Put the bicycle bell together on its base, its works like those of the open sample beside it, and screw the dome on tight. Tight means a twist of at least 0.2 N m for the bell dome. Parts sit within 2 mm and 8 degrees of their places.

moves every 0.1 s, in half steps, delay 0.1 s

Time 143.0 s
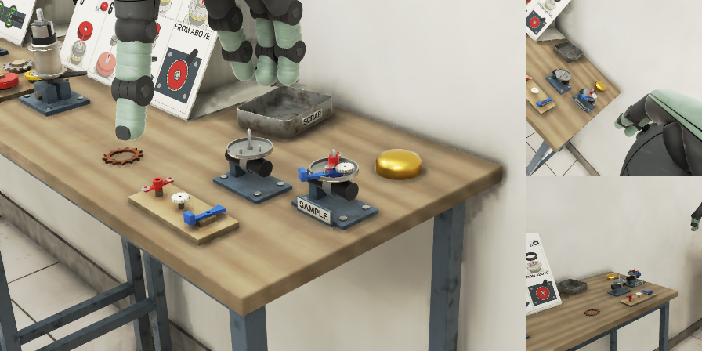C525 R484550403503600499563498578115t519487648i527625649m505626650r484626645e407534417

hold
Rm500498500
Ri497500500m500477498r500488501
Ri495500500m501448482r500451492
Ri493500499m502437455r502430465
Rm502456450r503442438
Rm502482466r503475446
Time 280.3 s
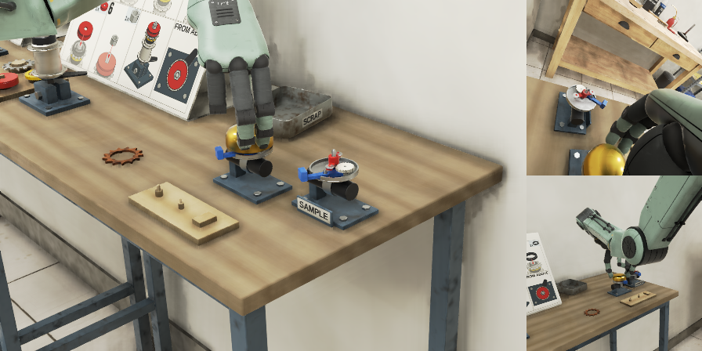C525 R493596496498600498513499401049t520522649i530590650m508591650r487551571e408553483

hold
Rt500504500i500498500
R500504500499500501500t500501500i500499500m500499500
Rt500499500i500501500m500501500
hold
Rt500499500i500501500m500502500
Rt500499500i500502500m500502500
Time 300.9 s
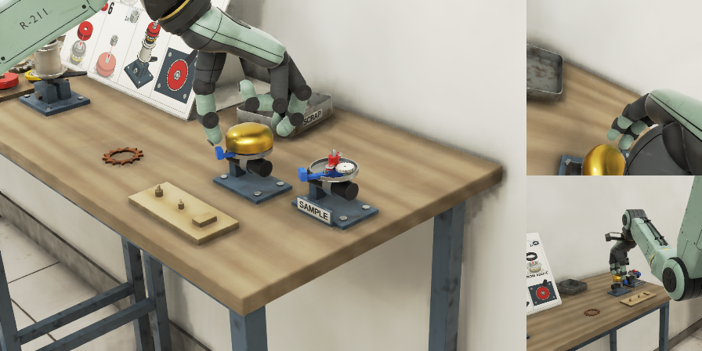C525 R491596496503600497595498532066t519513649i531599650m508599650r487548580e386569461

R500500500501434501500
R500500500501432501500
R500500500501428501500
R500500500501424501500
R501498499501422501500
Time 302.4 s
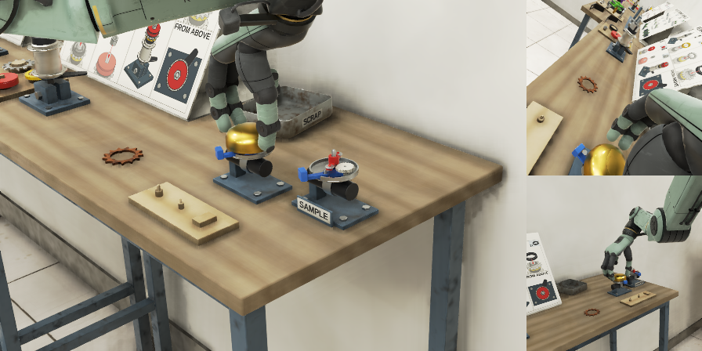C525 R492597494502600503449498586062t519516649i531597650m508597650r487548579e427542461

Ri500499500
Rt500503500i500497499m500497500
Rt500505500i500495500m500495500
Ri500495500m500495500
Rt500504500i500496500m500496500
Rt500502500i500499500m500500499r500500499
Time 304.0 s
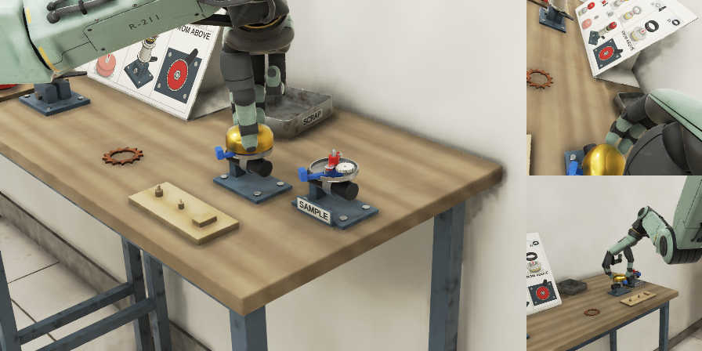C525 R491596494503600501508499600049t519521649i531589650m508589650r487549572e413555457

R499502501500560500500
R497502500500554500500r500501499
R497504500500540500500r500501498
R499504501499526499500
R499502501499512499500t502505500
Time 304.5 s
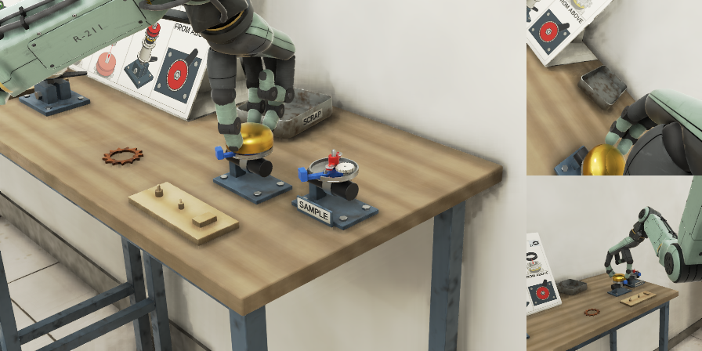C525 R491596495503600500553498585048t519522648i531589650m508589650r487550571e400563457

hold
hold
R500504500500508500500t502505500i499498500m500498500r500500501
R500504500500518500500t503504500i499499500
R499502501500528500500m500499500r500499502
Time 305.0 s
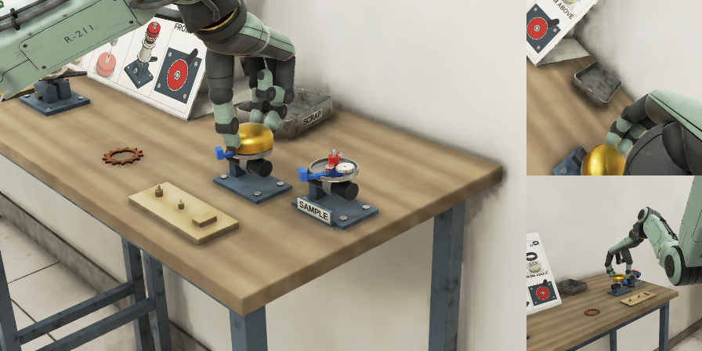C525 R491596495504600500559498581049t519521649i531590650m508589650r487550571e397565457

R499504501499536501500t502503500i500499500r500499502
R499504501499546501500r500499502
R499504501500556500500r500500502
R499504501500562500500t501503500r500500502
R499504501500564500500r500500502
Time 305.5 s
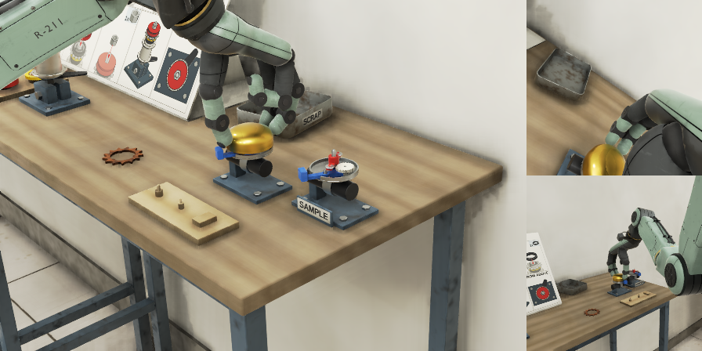C525 R491596496503600499587498549049t520521649i531590650m508589650r487549574e390568459

R499504501499566499500m500499500
R499504501497566500500t501502500
R499504501499566501500i500499500r500500501
R501504501500566500500
R501504501497566500500t501501500m500499500r500499501
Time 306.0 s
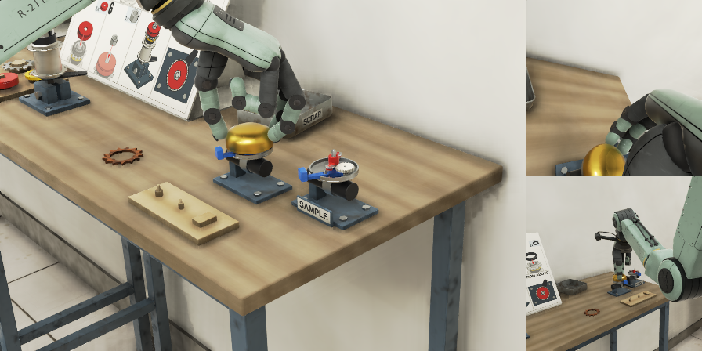C525 R491596496501600498599499487049t519521649i531590650m508590650r487549576e386569464

R501504501497568500500r500499501
R501504501499568501500
R500504500499566501500t502503500
R500504500499566501500
R500504503499566501500r500501499
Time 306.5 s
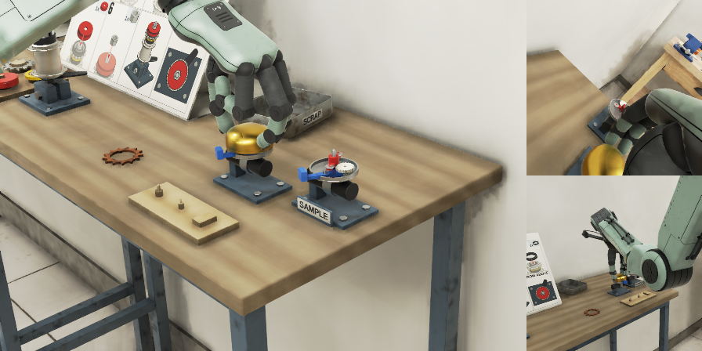C525 R492596496500600497572499431050t519521649i531590650m508590650r487548577e392565473

R501504501499564501500
R501502501499558501500
R501502501499548501500
R500504500499540501500
R500504500499530501500
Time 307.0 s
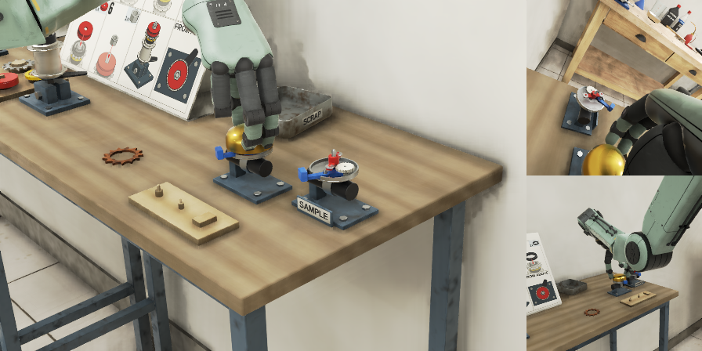C525 R493596496498600498526498403050t519521649i531590650m508590650r487549576e404556481

R500504500500522503500
R500504500501512501500
hold
hold
Rt501502500
Rt500501500i500499500m500499500
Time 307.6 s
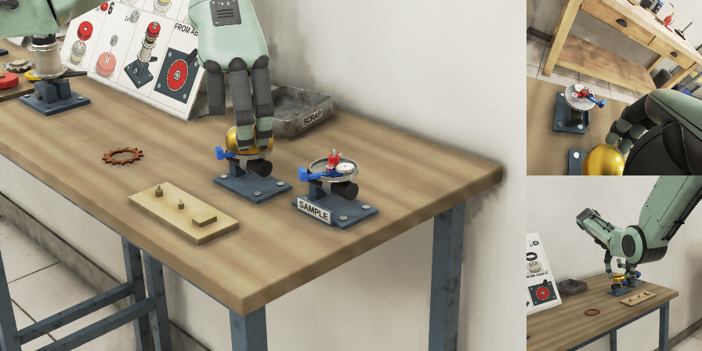C525 R493596496498600498513499401051t519520649i531591650m508590650r487549576e409552484

Rt500499500i500501500m500501500
hold
Rt500499500i500502500m500502500
Rt500499500
Rt500496500i500504500m500504500
Rt500493500i500508500m500507500r500500501
Rt500493500i500508500m500508500r500499502
Rt500496500i500504500m500505500r500499503
Rm500501500
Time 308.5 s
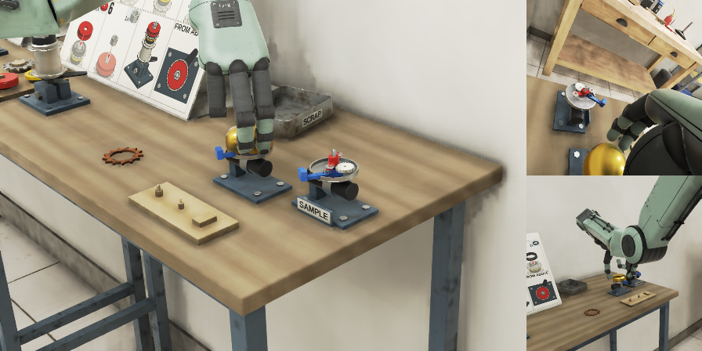C525 R493597496497600498513499401066t519514649i531599650m508598650r487549577e409552484

Rr500500502
Rt500501500
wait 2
R500496500500490500500
R500496500500480500500
R499498499500470500500
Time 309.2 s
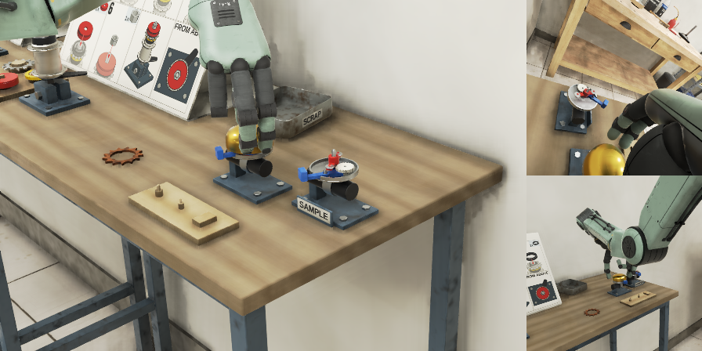C525 R493596496497600498518499402068t519513649i531600650m508599650r487548580e408553483

R499500499500460500500
R499500501500448500500
R499500501499440499500
R499500499499430499500
R499500499501424499500
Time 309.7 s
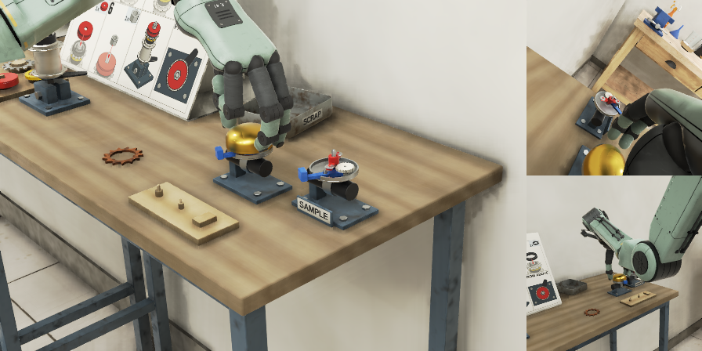C525 R493596497498600496562498421068t519513649i531600650m508599650r487548580e398561478

R500500500501422499500
R501500499501424499500
R500500500501428499500
R499500499501430499500
R499502499503432500500
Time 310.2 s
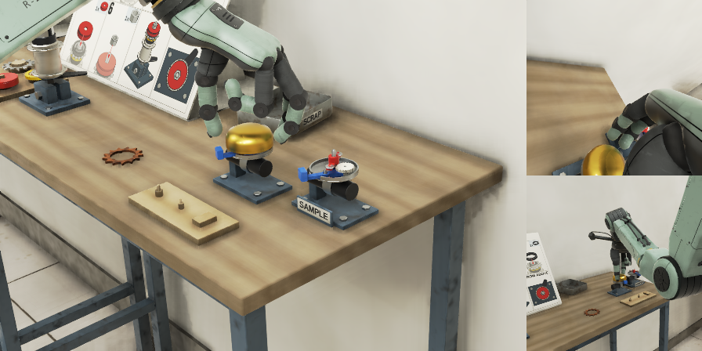C525 R492596497501600496599498483068t519513649i531600650m508599650r487548580e387568467

R500500500503434500500
R500502500501434501500
R500502500501434501500
R500500500503434500500
R500500500503432500500
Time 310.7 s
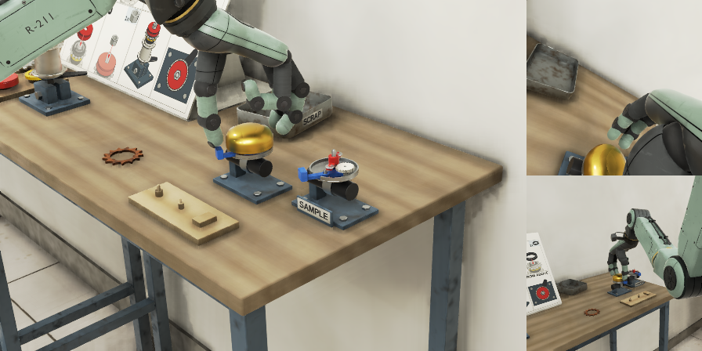C525 R491596496503600497589499546068t519513649i531600650m508599650r487548580e388568460

R501500499501430501500
R501500499501428501500
R501500501500426503500
R501500501500422503500
R500498500500420503500
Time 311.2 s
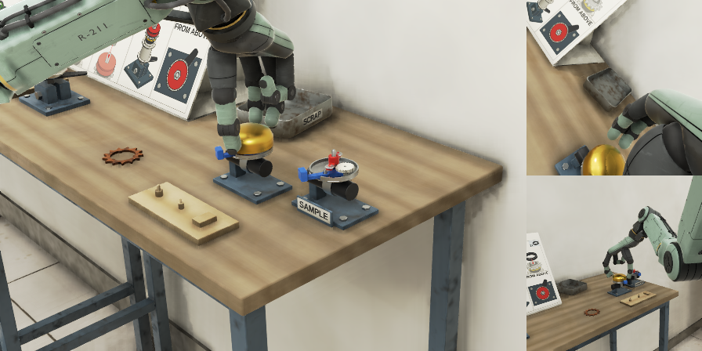C525 R491596495504600500538499593068t519513649i531600650m508599650r487548580e401563457

R500498500500422503500
R500498500501428504500
R500498500501436504500i500499500m500498500
R499498501501446501500m500499500
R499498501500456500500t500504500i500498500m500497500r500500498
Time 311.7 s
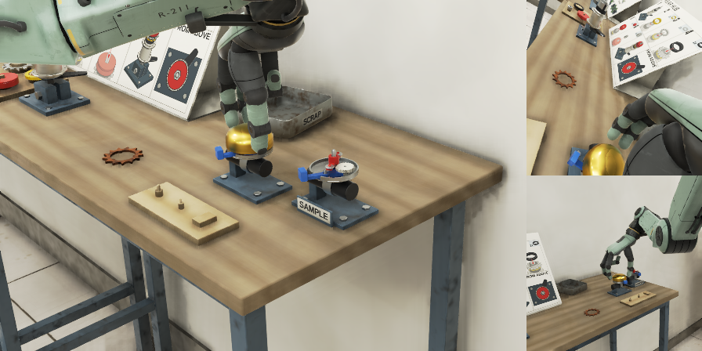C525 R492596494503600503470498595067t519513649i531599650m508598650r487548580e420549459

R499500499499466501500t500502500i500498500r500500501
R499502499499476501500t500499500i500499500m500499500r500500501
R500502500500488500500t500503499i500497499m500497499r500500499
Rt500500499i500499500m500499500r500500499
Rt500501500i500499500m500499500
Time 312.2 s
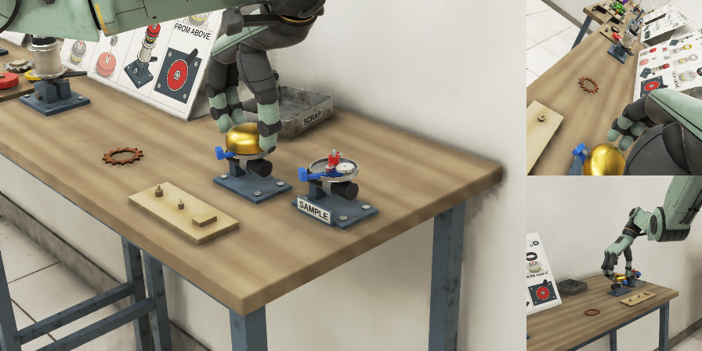C525 R492597494502600503448498585060t519516649i531596650m508595649r487548579e428542461

Rt500504500i500497500m500497500r500500499
Rt500503500m500497500r500500501
Rt500505500i500495500m500495500
Rt500501500i499500500m500500501
Rt500504500i500499500m500499500r500500499
Rt500506499i500498500m500498499r500500497
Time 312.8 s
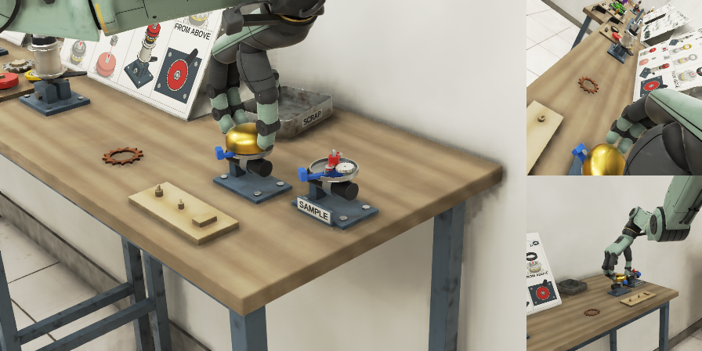C525 R492597494502600503448498586054t519519649i530592650m508592650r487548580e428542461

Rr500500496
R500500500500508500500t501507499i500497499m500497499r500500496
R499500501500518500500i500497500m500497500r500500497
R499502501500528500500r500501497
R500502500500538500500m500497500
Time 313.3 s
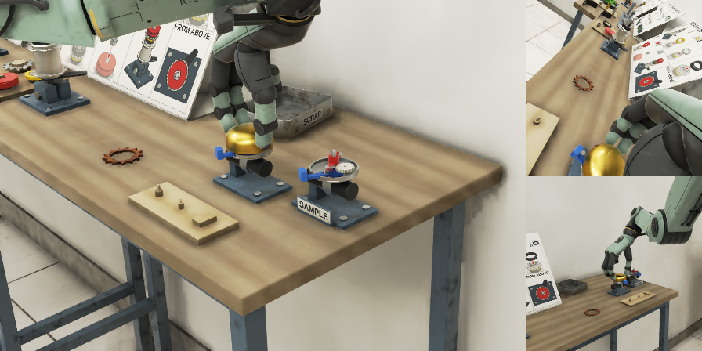C525 R492596494502600503457498590049t519521648i531590650m508590650r487548574e426543461

R499502499500546500500
R497502500500554500500t501507500i499498500
R499502501500564500500i499497500m500496500
R500504500500570500500
R500504500500574500500m500497499r500501499
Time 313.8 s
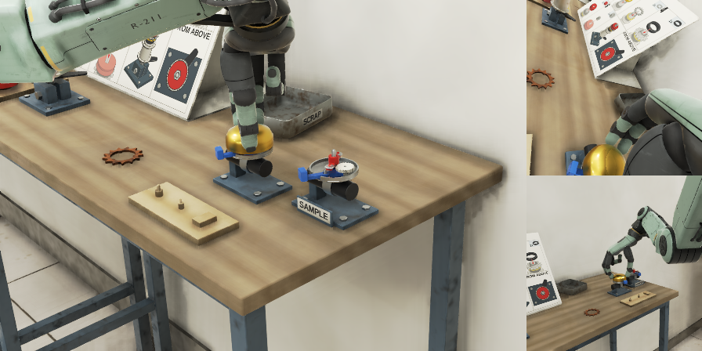C525 R491596495503600501507499600049t519522649i530589650m508590650r487549573e414555458

R499504501500576500500t501506499r500501498
R499504501500576500500t501504499i500499499
R499504501499576499500t501503500m500499500r500499500
R499504499500572497500t501503500i501500500r500499502
R497504500500568497500t502506499i500499500m500497499
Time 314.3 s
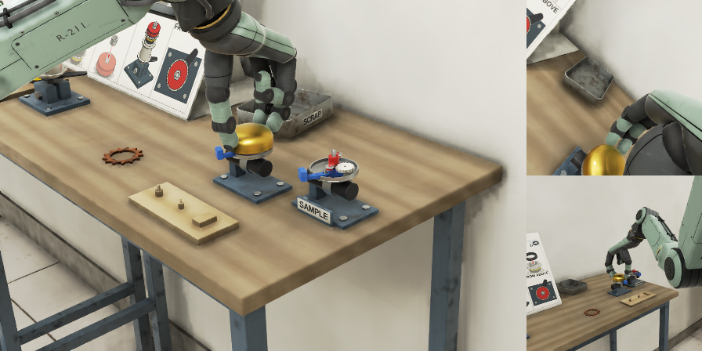C525 R491596496503600499571499570049t519521649i531589650m508590650r487550571e395565458

R499504501500568500500t502507499i500498500r500501500
R500504500500568500500i499497499m499495499r500501498
R500502500497568500500
R499502501497568500500i500497500
R499504501499568499500
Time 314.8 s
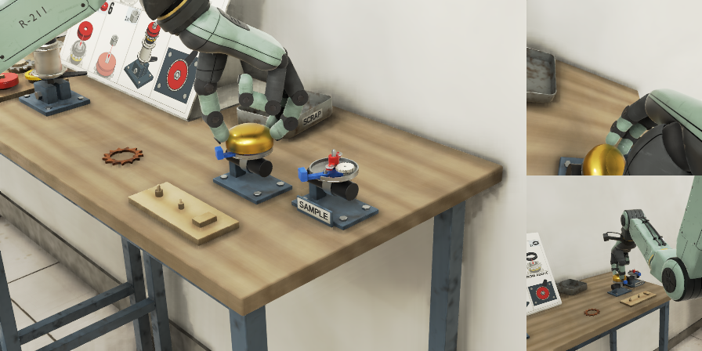C525 R491596496502600498599499512048t519522648i530589649m508590650r487550571e386569462

R500504500500570500500
R500502500499572501500
R499504501499574501500
R499504501499576501500t502505500i499498500m500497500r500500499
R500504500497576503500t503503500i499499500m500498500
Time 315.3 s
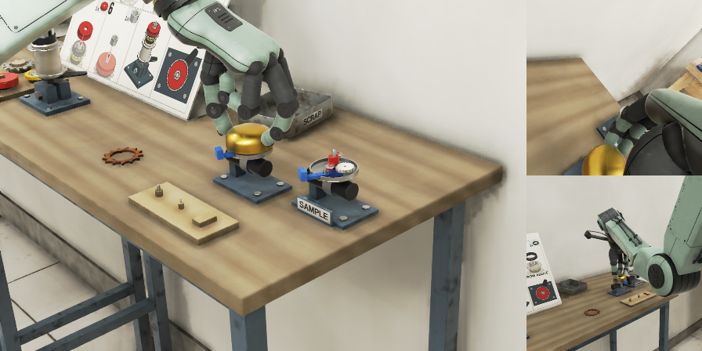C525 R492596497500600498584499446047t518523648i532589650m508590650r487550571e389567470

R500504500497574503500t503502500r500500501
R500506500499568501500i499500500m500499500r500499503
R499504501499560501500t502502500r500499504
R499502501499552501500r500499503
R500502500499542501500t502504500i500498500m500497499r500500502
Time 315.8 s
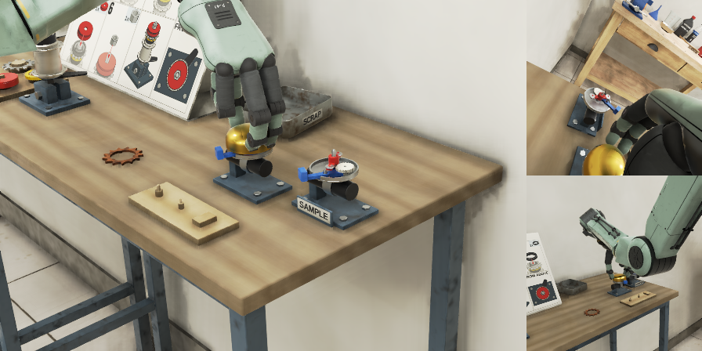C525 R493596496499600498536499407050t519522648i530590650m508591650r487549573e401558480

R500504500500532503500t502506499i500497499m500496499r500501500
R500504500500524503500t502507499r500501498
R499502499499514501500r500501497
R497502500m499495499r500500497
R497502500501502501500r500500498
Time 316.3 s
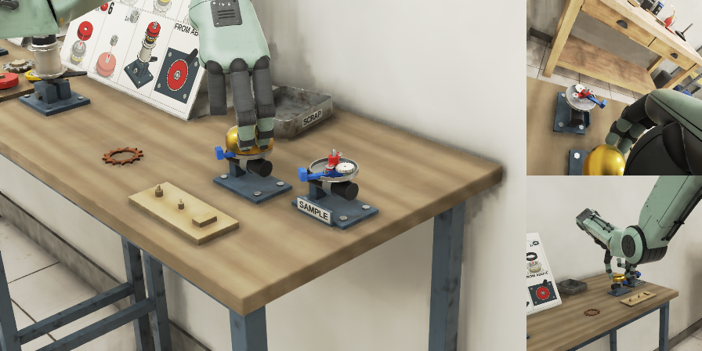C525 R493596496498600498513498401048t519522648i531589649m508590650r487550572e409552484

hold
Rt502505500m500496499
Rt501502500i500499500m500499500
Rt499500500i500501500m500501500
Rt500499500
Ri500501500m500501500
Rt500499500i500501500m500502500
Rt500498500i500503500m500503500
Rt500493500i500507500m500506500r500499502
Rt500490500i499511500m500507500r500499505
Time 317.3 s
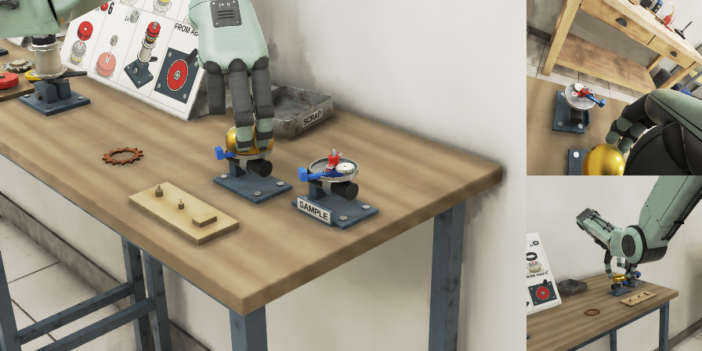C525 R493597496497600498513499401053t519520648i531592649m508593650r487550571e409552484

Rt501493500i499507500r500499506
Rt501498500i500502500r500499506
hold
hold
Rr500500501
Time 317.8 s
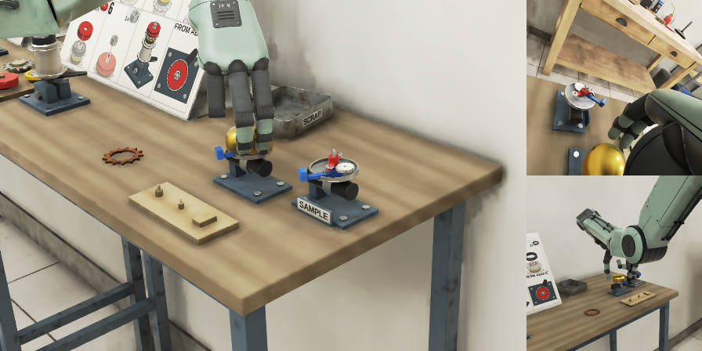C525 R493597496497600498513499401068t520512648i531600649m508600650r487548579e409552484

Rr500500501
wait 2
R500500500500496500500t500499500i500501500m500501500
R500500500500490500500
R500502500500482500500m500501500
R500502500500478500500t500499500
R500502500499472499500
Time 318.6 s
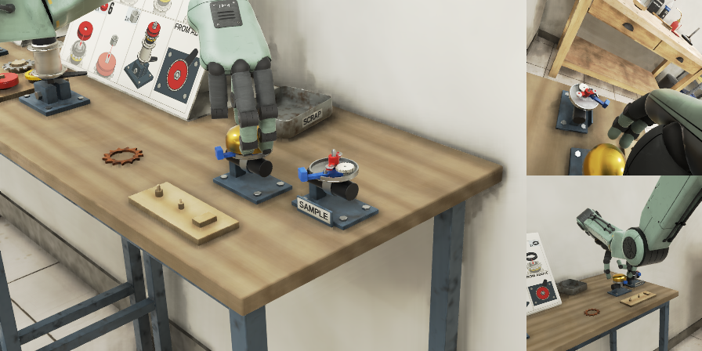C525 R493597496497600498520499402070t520512649i531601649m508601650r487548580e407554483

R500500500499468499500
R497502500500466500500
R500502500500466500500
R500502500500466500500
R500502500501466499500
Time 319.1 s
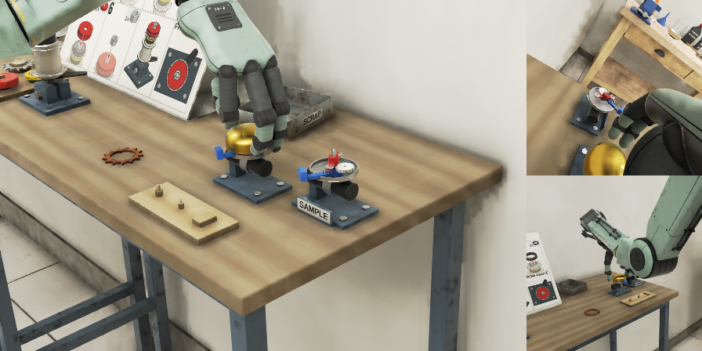C525 R493597497498600497549498413070t520511649i531601649m508601650r487548580e400560479

R500502500501464499500
R499502499500464500500
R499502499500466500500
R500502500501466499500
R500502500501466499500
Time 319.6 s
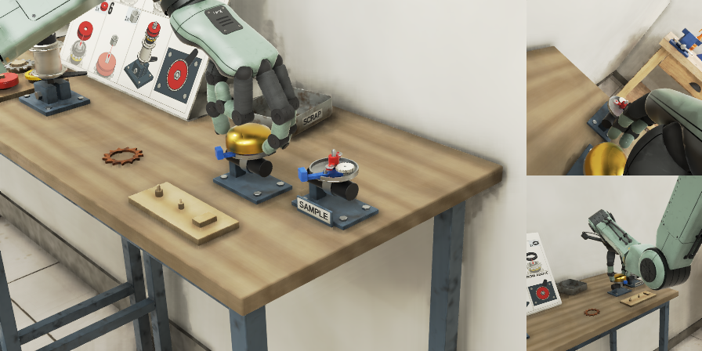C525 R492598497499600496576499435070t520511649i531601649m508601650r487548580e393564473

R500502500500468500500t500502500i500499500m500499500
R500502500500472500500
R500502500501476499500
R500500500501482499500m500499500
R500500500500488500500
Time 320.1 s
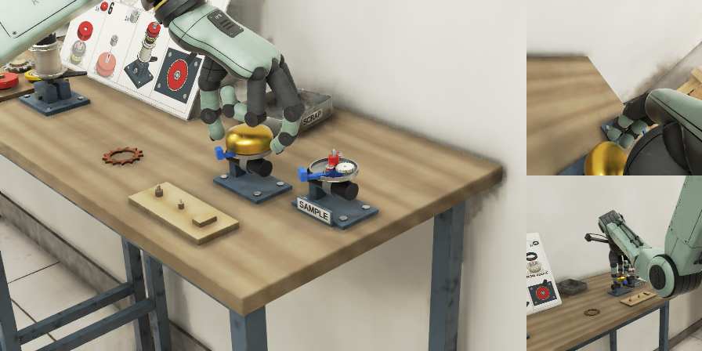C525 R492598497500600497591498459068t520513649i531600649m508600650r487548580e388567469

R500500500500494500500
hold
hold
Rt500502500i500498500m500498500
Rt500505500i500494500m500495500
Rt500508500i500491500m500492500
